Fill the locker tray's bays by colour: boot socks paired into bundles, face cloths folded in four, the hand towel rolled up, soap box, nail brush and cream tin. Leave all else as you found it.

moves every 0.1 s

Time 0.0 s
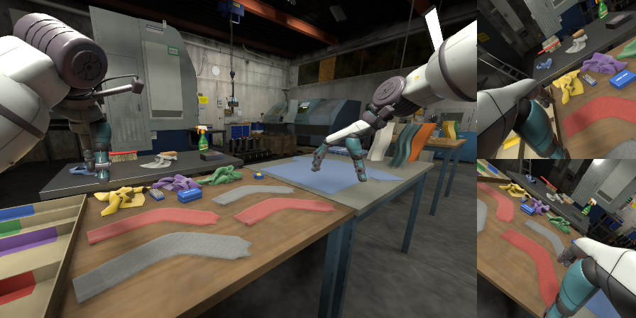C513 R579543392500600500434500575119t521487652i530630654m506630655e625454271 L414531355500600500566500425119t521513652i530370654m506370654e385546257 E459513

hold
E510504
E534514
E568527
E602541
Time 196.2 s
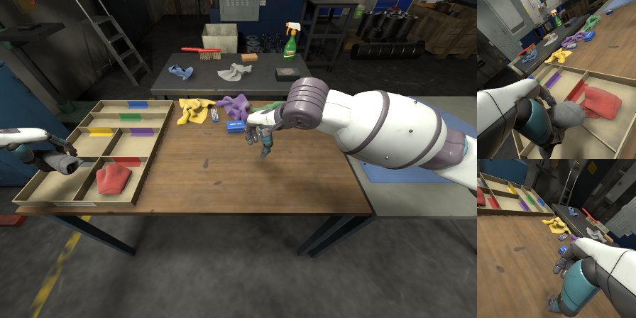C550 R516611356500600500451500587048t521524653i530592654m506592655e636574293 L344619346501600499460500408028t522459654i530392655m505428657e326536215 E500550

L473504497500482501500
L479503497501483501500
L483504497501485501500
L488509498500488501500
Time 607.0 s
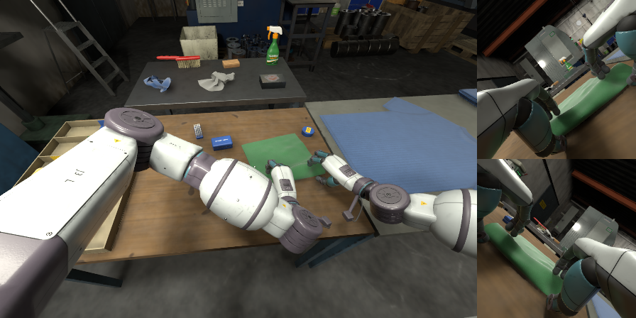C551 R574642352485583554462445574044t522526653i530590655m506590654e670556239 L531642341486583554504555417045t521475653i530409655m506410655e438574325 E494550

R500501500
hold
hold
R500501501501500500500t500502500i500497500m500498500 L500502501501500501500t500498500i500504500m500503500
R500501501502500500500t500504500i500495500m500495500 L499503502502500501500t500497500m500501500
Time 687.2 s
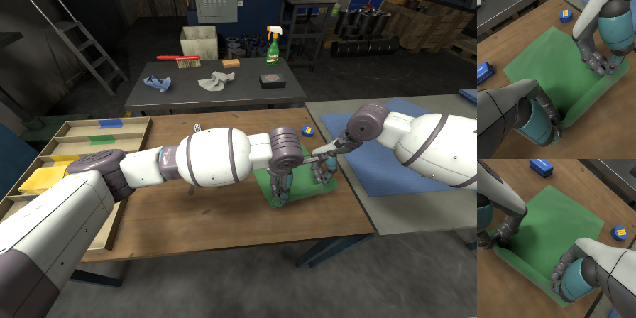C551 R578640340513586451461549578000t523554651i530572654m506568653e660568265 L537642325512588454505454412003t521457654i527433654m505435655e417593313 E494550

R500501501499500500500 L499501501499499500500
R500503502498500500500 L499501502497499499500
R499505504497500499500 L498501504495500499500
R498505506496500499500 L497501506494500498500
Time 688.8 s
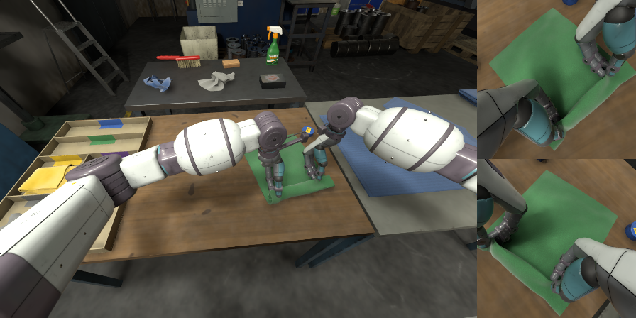C551 R576644348517575436464566566000t523554651i530572654m506567653e650578279 L534644332518574435503434425003t521458654i527434654m506435654e416596311 E494550

hold
hold
R500500499503500501500 L500500500503500501500t504468488e499495503
R500499499506500502500t501514494i499486495m500497498 L500499501507500502500t503474491i502513495m501507497
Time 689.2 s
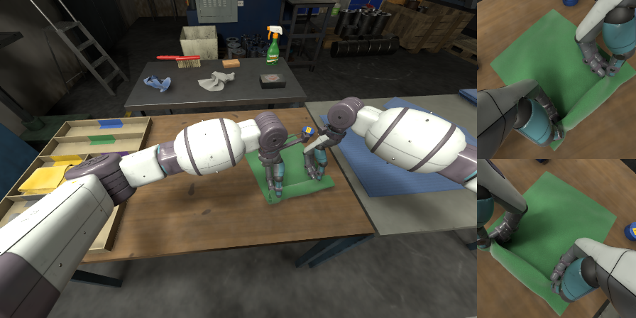C551 R576644347516576438464563568000t523554651i530572654m506567653e650578278 L535644332517576437503436423003t521458654i527434654m506435654e416595311 E494550

R500498498511500503500t500500499i499495498m500502500 L500497501511500503500t502488496i502502499m500498499
R500497497514500503500t499492502i499499500m499504502e517485479 L500497500514501504500t501494499i502498501m500496500
R501496496516501504500t499487502i500504500m500508502 L500496498516501504500t500499499i501494500m500493500
R501496497516501505500i500502501m500505502 L500496497517500504500t500497499i500497500m500497500
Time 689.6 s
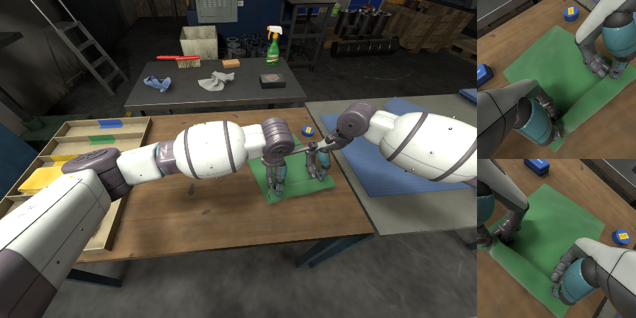C551 R575643347512588453462548579009t521544653i530573654m506573655e656573271 L534643333513588453505452412008t522457654i530429655m506428655e415592313 E494550

R501497497516500505500t500492500i500505500m500505500 L501496497516500504500t500500499i500495500m500494500
R502496496516500505500t500499500i500501500m500501500 L501496497516500505500t499499499m500497499
R502495494516500505500t500497500i500504500m500504500 L502495496516500505500t499504499i500494499m501494499e507490507
R502495492517500505500t500499500i500502500m500502500 L502495494516500505500t500502500i500499500m500499500
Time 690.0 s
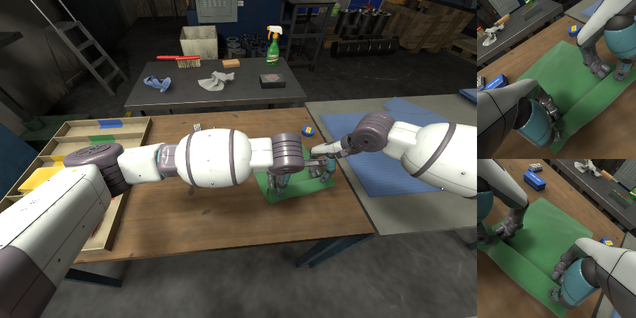C551 R576642346507596474459527587017t521539653i530577655m506577655e663565260 L534642333507596475508474404015t521458653i530423654m506423654e416589315 E494550

R501494490517500505500t500495500i500505500m500505500 L503494491516500505500t500505501i500497500m500498501
R502495489516500505500t500499500i500501500m500501500 L502495489516500505500t500504500m500498500
R503495488516500505500t500496500i500504500m500504500 L503496489516500505500t500507500i500495500m500495500
R503497488516500504500t500494500i500506500m500506500 L503498490516500504500t500501500i500499500m500499500
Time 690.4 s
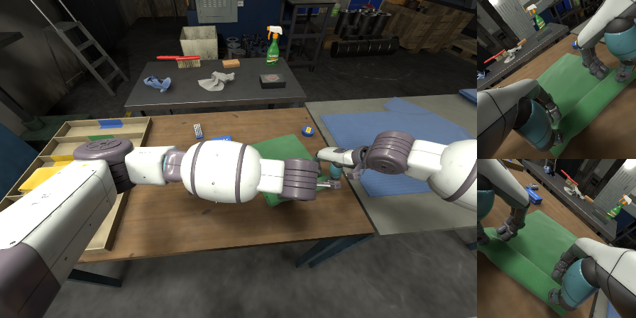C550 R576640343501600497458504591025t521535653i530581655m506581655e668554248 L535640330501600497509497400024t521464653i530420655m506420654e421587317 E494550

R503499488516500504500t500492500i500507500m500507500 L503500490516500504500t500503500i500497500m500498500e518495506
R503501488515500505500i500505500 L503501489515500505500
R504502487514500505500 L504502489515500505500t500506500i500495500m500495500
R505502487513500504500 L504503488514500504500t500501500i500499500m500499500
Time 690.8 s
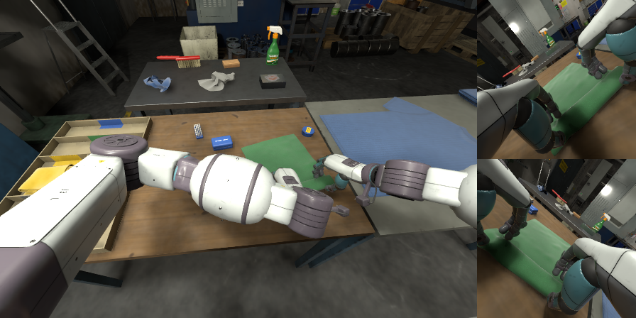C550 R577640339495598517459483589038t521529653i530587655m506587655e671544240 L536640326496598518508519402030t521467653i530416655m506417654e429586319 E494550

R504503488512500503500 L503502490512500504500t500503500i500497500m500497500
R502503490509500503500 L502502492509500503500t500503500i500497500m500497500
R500502494505500502500 L501501496505500502500
L500501498
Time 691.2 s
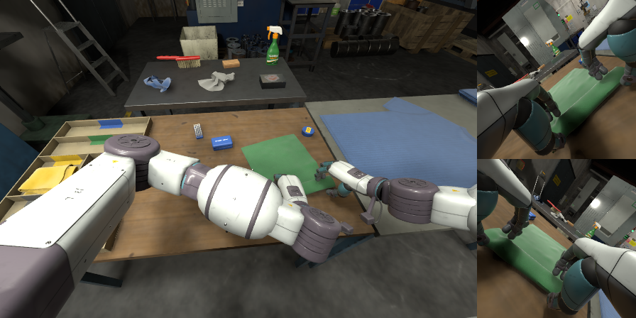C550 R578641336492596528459472587038t521529653i530587655m506587655e672538237 L537640324493595529508530405036t521470653i530414655m506414654e434587320 E494550

hold
hold
hold
hold
hold
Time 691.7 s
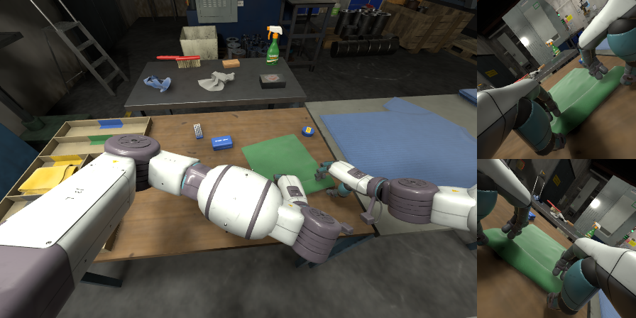C551 R578641336493596528460472587038t521529653i530587655m506587655e672538237 L536641324493595529508529405036t521470653i530413655m506414654e435587320 E494550

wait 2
R501500500501500500500 L500501500
R501502501 L500503501e501497501
R501504502501499500500 L500505501501500501500
R500505502501499501500 L500505501
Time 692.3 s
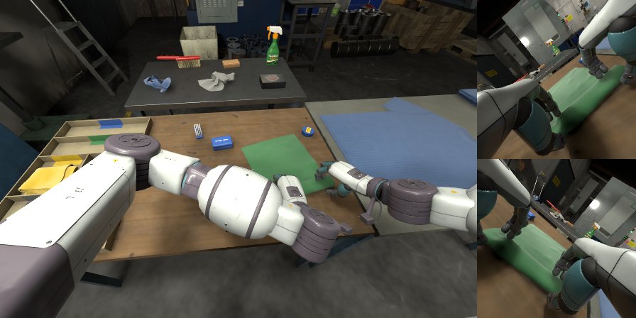C550 R578642337492596529459471587038t521529653i530587655m506587655e672539237 L536642324492595529507530405037t521470653i530413655m506414654e435586320 E494550

R501505503502500501500 L500505501501500500500
R500504503502500500500 L499505502501500500500t501501500m500499500
R500504503 L499504501
R500503503501499500500 L500503501
